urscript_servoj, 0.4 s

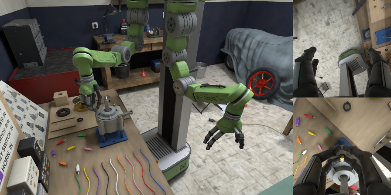R joints -33 24 46 40 126 140 -55, 536 95 162, 0 0 -100, -83 -55 0, 2, tips 19 -9 147, 18 9 146, -18 12 148, -18 -13 148. L joints 85 -10 38 87 63 -152 127, 114 573 70, 0 0 -100, 85 -53 0, 126, tips 18 74 147, 18 -74 147, -18 -74 147, -18 74 147. Torso joints 720. Base. Camera 693 832 645, -47 -71 -52, -83 55 -1
servoj([-0.5683, 0.4169, 0.7989, 0.6928, 2.2019, 2.4444, -0.9573]) # right
rq_move(251) # right
set_thumb([0.019, -0.009, 0.147]) # right
set_index([0.018, 0.009, 0.146]) # right
set_middle([-0.018, 0.012, 0.148]) # right
set_ring([-0.018, -0.013, 0.148]) # right
servoj([1.4854, -0.1745, 0.6629, 1.5100, 1.1081, -2.6481, 2.2091]) # left
rq_move(0) # left
set_thumb([0.018, 0.074, 0.147]) # left
set_index([0.018, -0.074, 0.147]) # left
set_middle([-0.018, -0.074, 0.147]) # left
set_ring([-0.018, 0.074, 0.147]) # left
set_torso([0.720])
set_base([0.000, 0.000, 0.0000])

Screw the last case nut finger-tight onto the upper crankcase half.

servoj([-0.5803, 0.3896, 0.7201, 0.8638, 2.0784, 2.5969, -0.2046]) # right
rq_move(250) # right
set_middle([-0.018, 0.004, 0.145]) # right
set_ring([-0.018, -0.003, 0.144]) # right
servoj([1.4857, -0.1758, 0.6638, 1.5111, 1.1088, -2.6487, 2.2092]) # left
set_base([0.000, 0.000, -0.0003])
